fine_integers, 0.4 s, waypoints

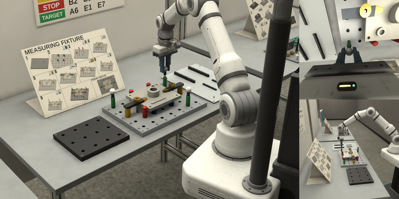R 575 -357 113, 0 1 -100, 25 97 1, 23. Camera -390 1185 949, 49 -72 -48, -83 -56 0
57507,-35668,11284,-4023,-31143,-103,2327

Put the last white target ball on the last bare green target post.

57517,-35674,10065,-4046,-31072,-37,28
